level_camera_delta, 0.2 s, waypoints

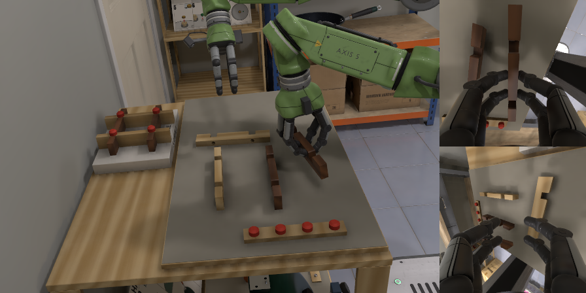R -32 441 976, 4 80 -61, -5 61 79, 38, tips 18 -27 146, 18 26 147, -18 27 147, -18 -27 147. L 130 515 797, 13 99 4, 96 -14 24, 9, tips 18 13 146, 18 -13 146, -18 -13 146, -18 13 146. Base. Camera 606, -6 53 85, 99 11 0

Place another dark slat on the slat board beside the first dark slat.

R500500500500500500501i500500500r500500500 L523511472497526514491t500477487i500536477m500535479r500463477 B500500500
